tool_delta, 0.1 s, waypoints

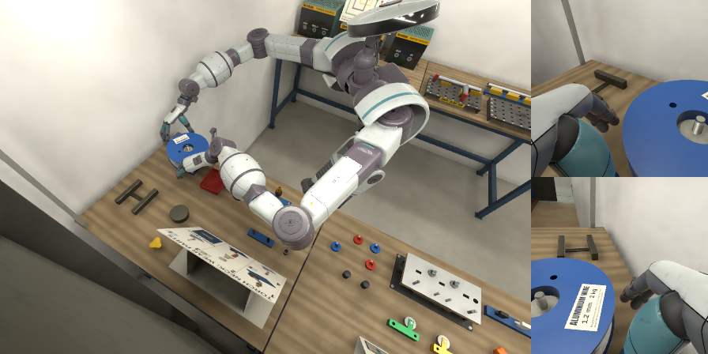R -381 929 920, 19 91 -36, -88 0 -47, 117, tips 21 -11 153, 30 127 154, 6 127 155. L -278 928 722, -19 91 36, 88 0 47, 118, tips 22 12 153, 30 -127 154, 6 -127 155. Base. Camera 1000, 5 80 59, 100 -6 0

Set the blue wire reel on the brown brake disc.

R503500501500500500497t500503500i500497500m500498500 L503500501500500500497t500496501i500503500m500500500 B500500500
